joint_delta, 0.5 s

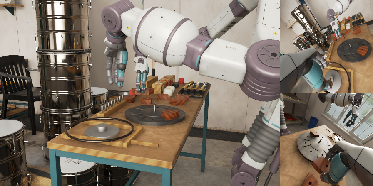R joints 59 37 -65 95 87 -67 -59, 585 -47 96, 0 0 -100, -22 98 0, 46, tips 22 24 153, 30 90 154, 6 91 154. L joints 10 47 10 115 73 -81 -35, 520 401 215, 0 0 -100, -64 76 0, 50, tips 21 -23 153, 29 -93 154, 6 -93 154. Torso joints 540. Camera 103 1283 390, 34 -91 -22, -94 -35 1

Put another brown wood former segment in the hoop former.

R545425462427555393327486t502524495i500485497m500491498 L499499500499501500499501t500500500i500501500m500500500
